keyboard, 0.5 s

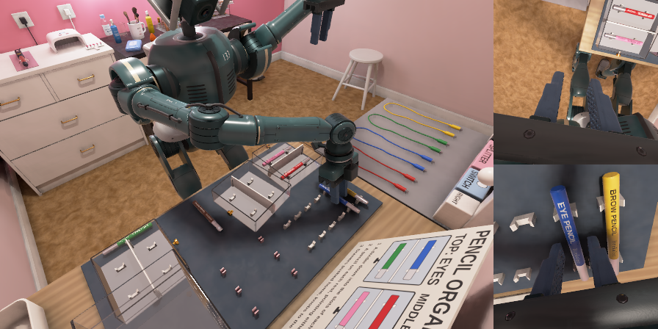R 241 565 444, 17 97 -19, 75 0 66, 28. L 192 244 741, 0 100 0, -76 0 -65, 28. Base. Camera 599, -2 70 71, 100 3 0

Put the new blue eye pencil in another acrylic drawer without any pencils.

R> f5 x28
